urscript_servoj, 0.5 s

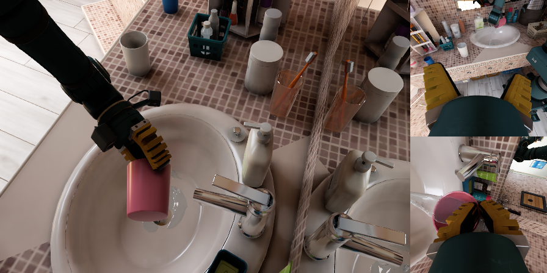R joints 35 26 -4 126 80 -80 53, 284 -575 155, -42 -84 -35, 14 -44 89, 1. L joints 1 32 0 94 49 74 45, 550 47 313, -14 -91 -38, -94 24 -23, 87. Torso joints 94. Camera 49 -728 640, 54 16 -83, 32 -95 3
servoj([0.6030, 0.4617, -0.0641, 2.1963, 1.3953, -1.4049, 0.9289]) # right
rq_move(252) # right
servoj([0.0092, 0.5581, -0.0009, 1.6475, 0.8606, 1.2890, 0.7807]) # left
rq_move(1) # left
set_torso([0.094])

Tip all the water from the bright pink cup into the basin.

servoj([0.5395, 0.5805, -0.1031, 2.1591, 1.3467, -1.5197, 0.6764]) # right
rq_move(255) # right
